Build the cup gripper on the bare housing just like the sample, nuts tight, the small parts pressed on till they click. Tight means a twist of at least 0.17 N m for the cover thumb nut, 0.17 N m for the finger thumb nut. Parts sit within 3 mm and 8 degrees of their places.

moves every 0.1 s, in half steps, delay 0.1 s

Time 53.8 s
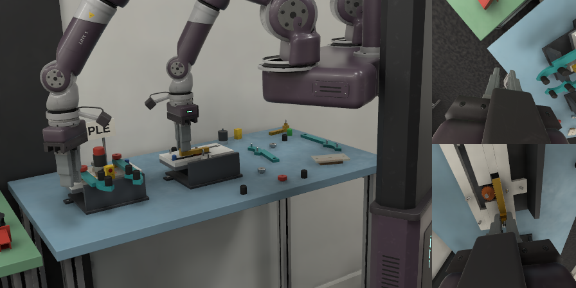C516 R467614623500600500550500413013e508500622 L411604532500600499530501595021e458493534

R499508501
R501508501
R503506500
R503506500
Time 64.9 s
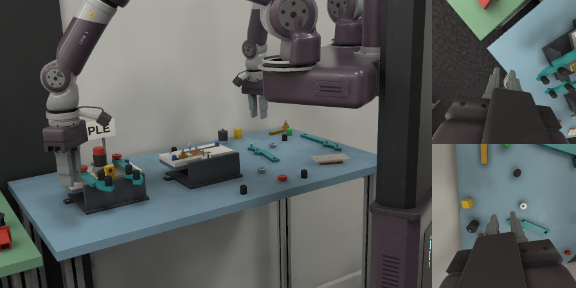C516 R528611704505600506579500439028e544492675 L411603532500600499530501595021e458493534

R579516607496522504500
R578520606497522503500
R572526600497522503500
R565528590499520504500
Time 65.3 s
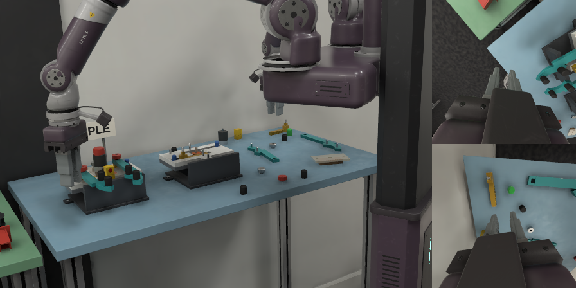C516 R543615727502600501569499427028e557501688 L412603532500600499530501595021e458493534

R548530565500514503500
R530526538501508501500
R514516517
hold
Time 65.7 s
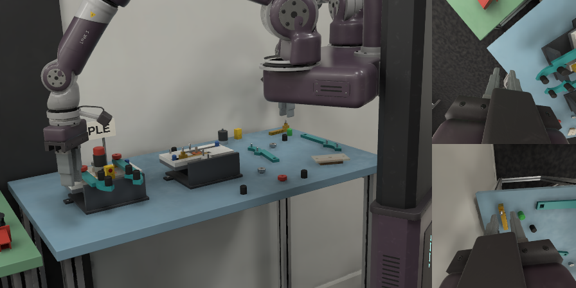C516 R554621742500600499560499420028e566516694 L412603532500600499530501595021e458493534

hold
hold
hold
hold
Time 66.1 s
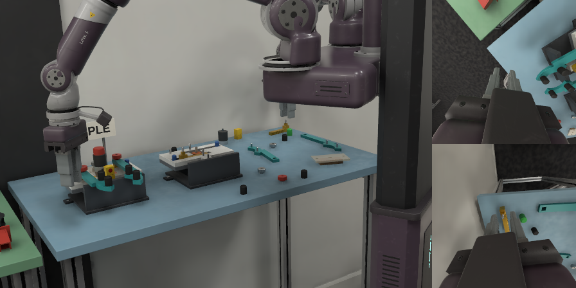C516 R554622742500600500560500420028e566516694 L412603532500600499530501595021e458493534

hold
R500498497
hold
R500498497
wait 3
R494504497
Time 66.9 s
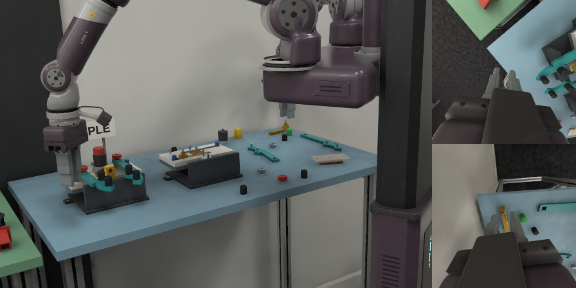C516 R554622742500600500560500420028e566516694 L412603532500600499530501595021e458493534

R487510496500502500500
R489518497
R496526499
R501530499
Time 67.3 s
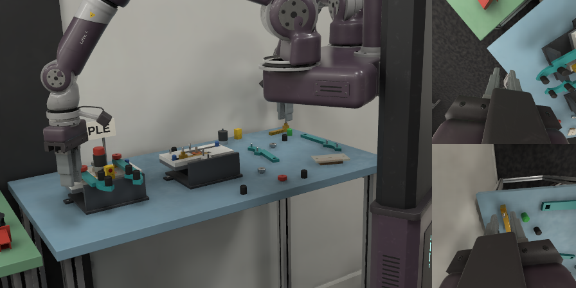C516 R552625742500600500559500420028e565518694 L411603532500600499530501595021e458493534

R503530500
R501522499
R501514496
R501504499
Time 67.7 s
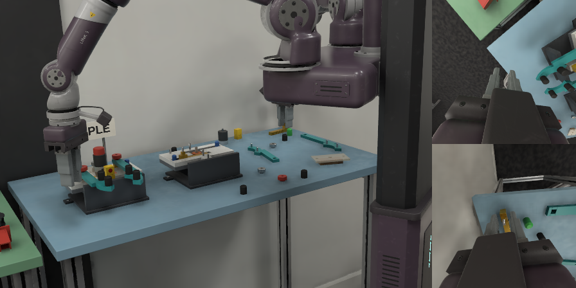C516 R552631742500600500559500420028e565525694 L412603532500600499530501595021e458493534

R501500499500500500472
hold
hold
hold
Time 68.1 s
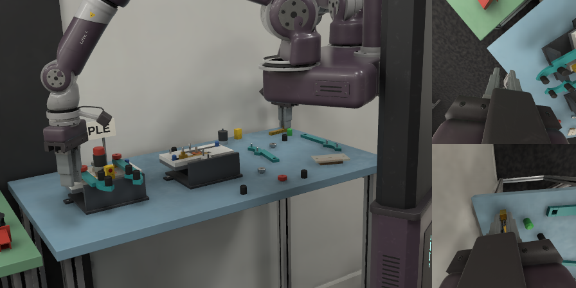C516 R552631742500600499559499420013e565526694 L412603532500600499530501595021e458493534

R500494497
R497480492
R489466483
R472454458
R453450434499502501500
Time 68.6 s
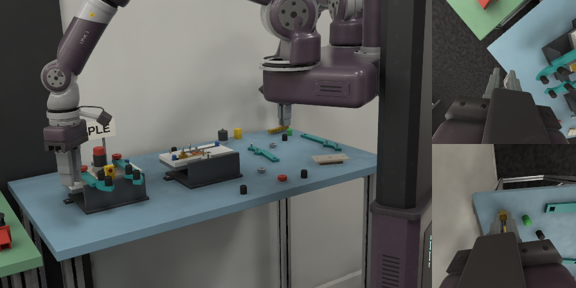C516 R551628740500600500559500420013e564521693 L412603532500600499530501595021e458493534

R439448414499504501500
R430452403499504501500
R428458397499504501500
R426462396497504500500
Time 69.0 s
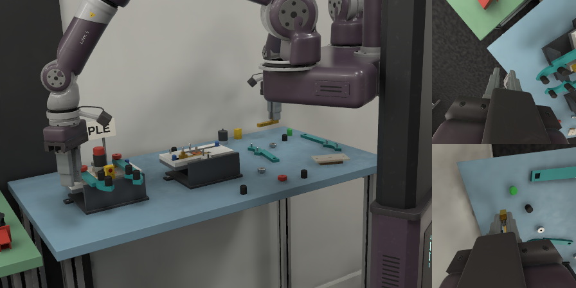C516 R539618724500600501558501418013e555504687 L412603532500600499530501595021e458493534

R425464394
R426466396497504500500
R426470396
R425472394497504503500
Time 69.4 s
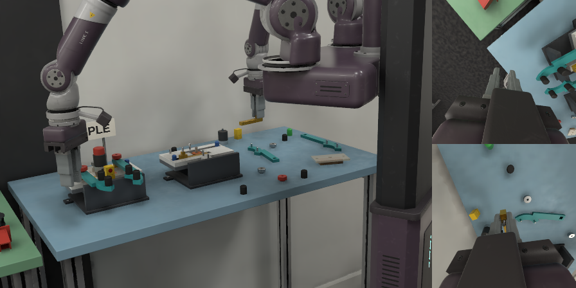C516 R523611702500600501555500417013e543492675 L411603532500600499530501595021e458493534

R425476394
R425480394499504501500
R425482394
R425486394497504500500
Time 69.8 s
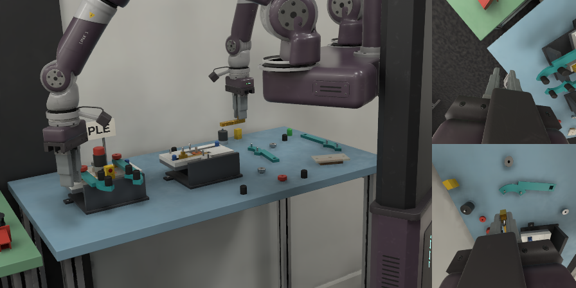C516 R506606678500600501553501415013e529485657 L411603532500600499530501595021e458493534

R423494393
R426504396497504503500
R433518405
R445532422497502503500
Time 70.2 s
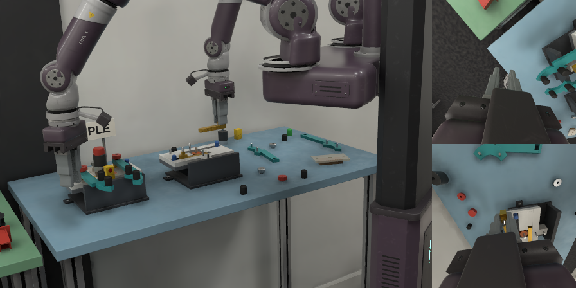C516 R490606656500600501551500414013e519488642 L411604532500600499530501595021e458493534

R466538452
R484534476
R496520493
hold
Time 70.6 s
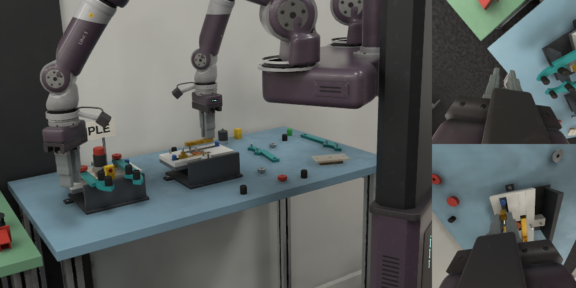C516 R484613647500600500550500413013e515494638 L411604532500600499530501595021e458493534

hold
hold
R501498499
R503502497501500499500
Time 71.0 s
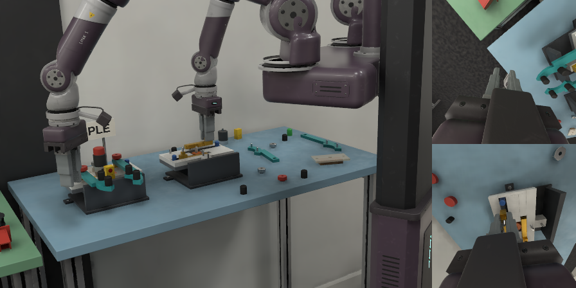C516 R483614647500600500550500413013e515495638 L411604532500600500530501595021e458493534

R504506496
R504508499
R503508500
R503508500
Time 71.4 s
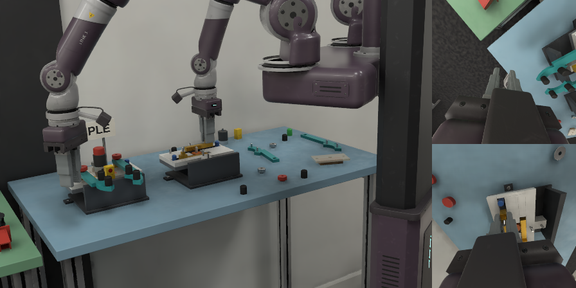C516 R484615646501600500550500413013e514496638 L411604532500600499530501595021e458493534

R503508500
R503508500
R503508500
R503508500
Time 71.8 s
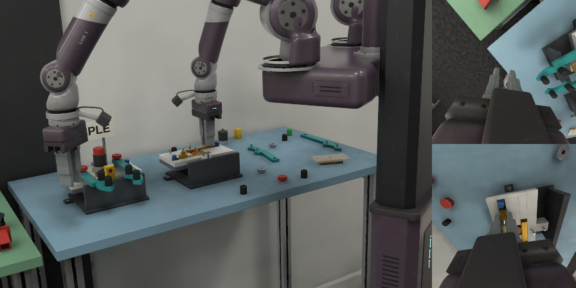C516 R484618646501600500550500413013e514498638 L411604532500600499530501595021e458493534

R504508501
R504506501
hold
R501498501
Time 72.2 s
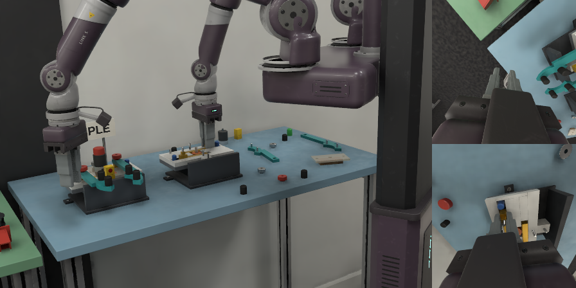C516 R484619646500600500550500413013e514499638 L411604532500600500530500595021e458493534

R503498500
hold
hold
hold
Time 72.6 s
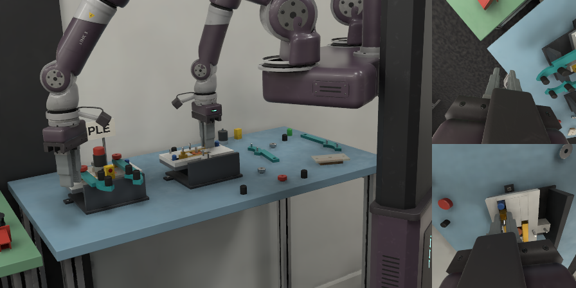C516 R483619646500600500550500413013e514499638 L411604532500600499530501595021e458493534

hold
R504498501500500500515
R504498501500500500509
R503496500
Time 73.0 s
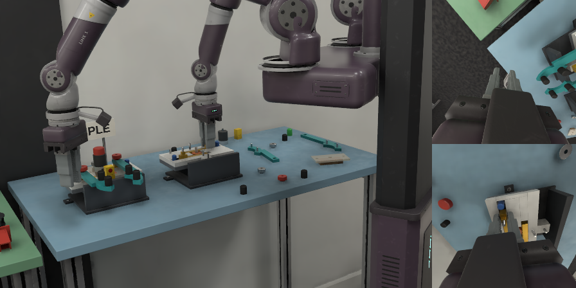C516 R484619646501600501550500413027e514499638 L411604532500600499530501595021e458493534

R503482500
R503464500
R503444500
R503434500
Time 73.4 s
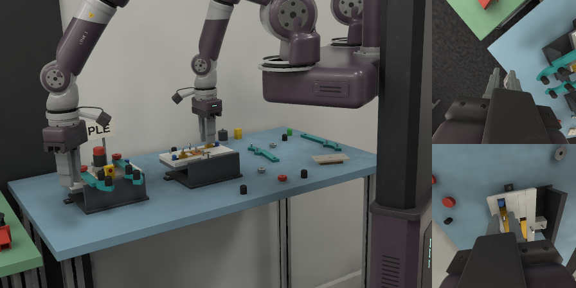C516 R484614646500600500550500413022e514496638 L411604532500600499530501595021e458493534

R501442501
R501458501
R501478501
hold
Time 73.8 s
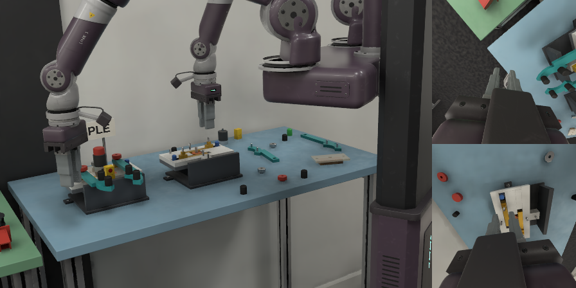C516 R484603646500600501550500413022e518487637 L411604532500600500530500595021e458493534

hold
R503498500
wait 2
R504498501
hold
R504498501
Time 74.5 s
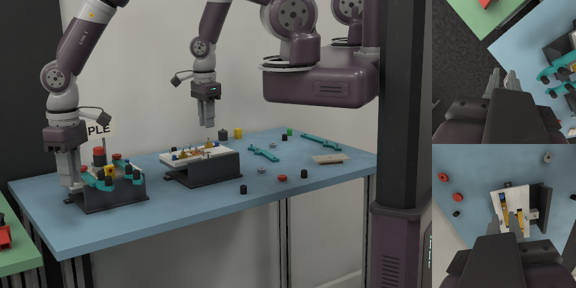C516 R484603646501600500550500413022e518486637 L411604532500600499530501595021e458493534

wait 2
B500501499
B497505489
B492512472
B487520455
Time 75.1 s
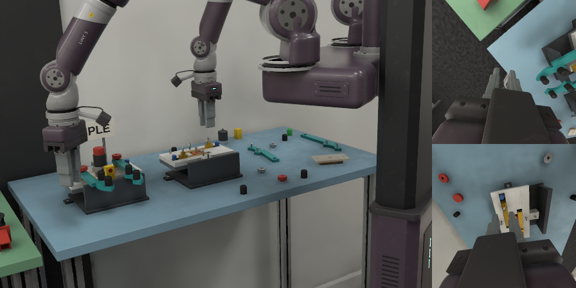C516 R485603647501600500549500413022e519486636 L411604533500600499531501595021e457493535

B484525446
B483526444
B485522450
B490515466
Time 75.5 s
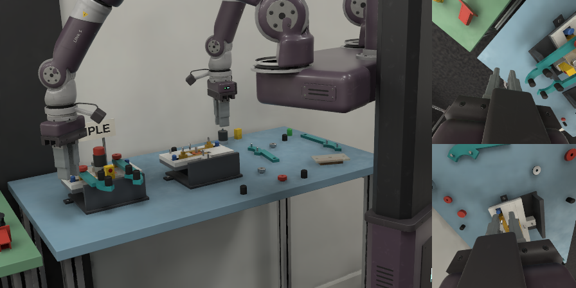C516 R497603646500600500536500407022e529486632 L407603545500600500545501590021e453493540

hold
hold
R504500504
hold
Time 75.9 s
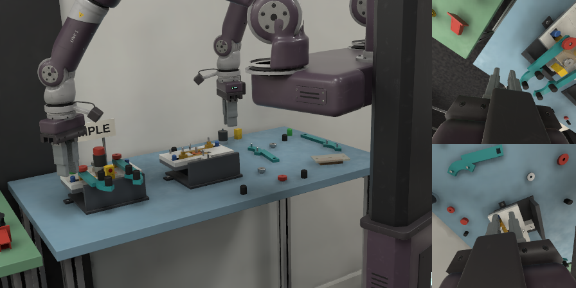C516 R501603646501600500530500405022e533486630 L405604550500600499550501587021e451493543

hold
hold
hold
hold
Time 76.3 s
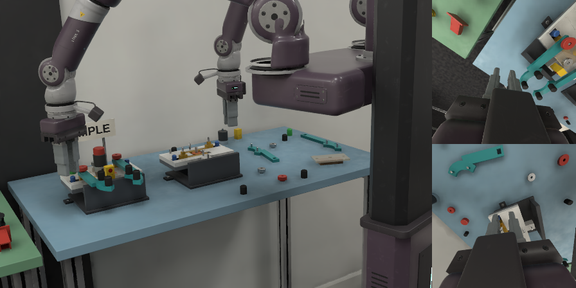C516 R501603646501600500530500405022e532486629 L406604550500600500550500587021e451493543

hold
hold
R507496499500500500540
R523488497500502500540
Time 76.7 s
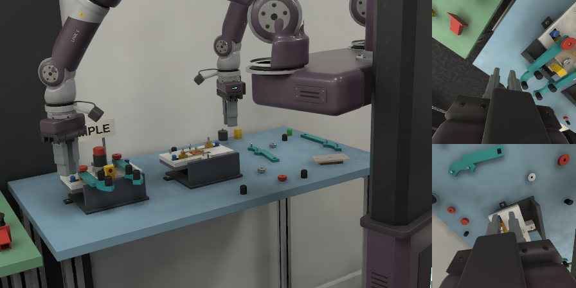C516 R501603646501600500530500405022e533486630 L405604550500600499550501587021e451493543

R545484497500504500540
R581494498500506500514
R612510495500506500500
R629524495500508500500
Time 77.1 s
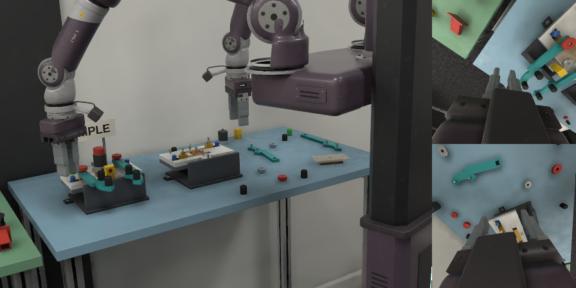C516 R513602646500600500527500404072e539480631 L405604550500600500550500587021e451493543

R636534494500510500500
R636540494500510500500
R636546494500510500500e550532552
R633550494499510499500e554544562
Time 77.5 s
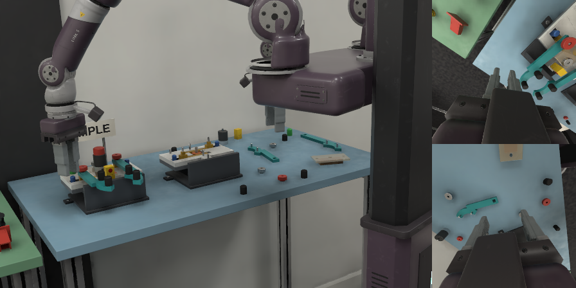C516 R537608645500600500522501402072e546482638 L406604550500600500550500587021e451493543

R630552497500508500500
R624558494501508499500
R609558496501508499500
R578552496
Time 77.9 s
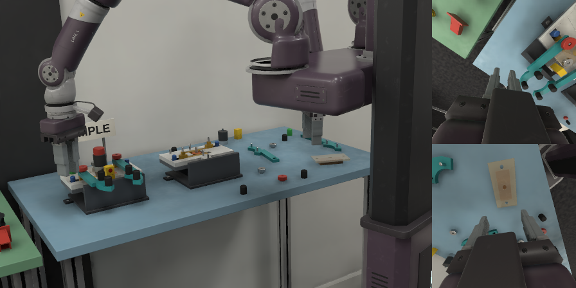C516 R566621644499600499515500401072e565496655 L406603550500600500550500587021e451493543

R547542496501504499500
R521524499
hold
hold
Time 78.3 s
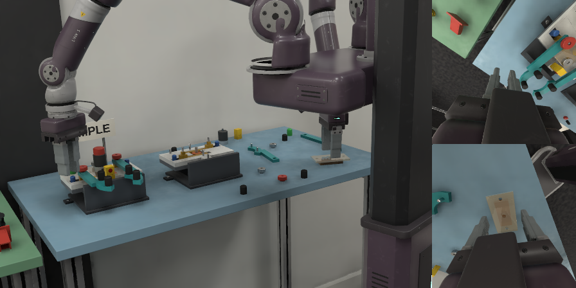C516 R575628643499600499512500401072e571503658 L406603550500600499550501587021e451493543

hold
hold
hold
hold
R500500500
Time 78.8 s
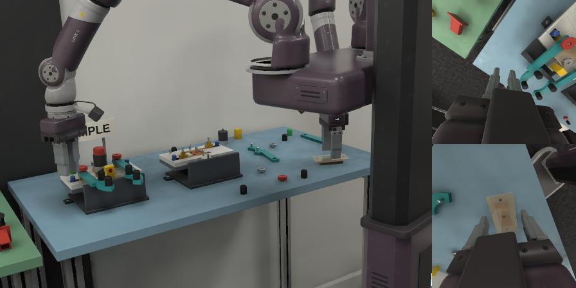C516 R575628643500600500512500401072e570503658 L406603550500600500550501587021e451493543

hold
hold
hold
R500510500
